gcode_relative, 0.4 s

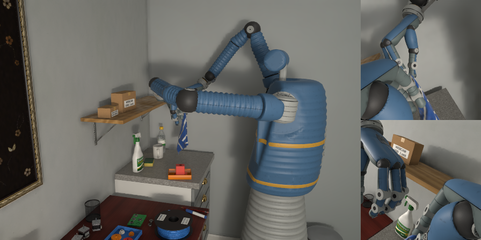R 634 -222 1273, 10 29 -95, 92 34 20, 0, tips 26 65 199, 37 86 201, 7 82 200, -22 81 193. L 630 -40 1251, -21 -19 -96, -5 98 -19, 57, tips 26 -33 198, 37 -116 199, 7 -116 199, -22 -117 193. Camera 128 1709 1637, 26 -94 -21, -96 -27 0

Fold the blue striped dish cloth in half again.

T1 G91 G1 X-0.6 Y0.7 Z0.4
T2 G91 G1 X-13.1 Y18.6 Z1.0 A0.4 B5.2 C10.7 S56.7
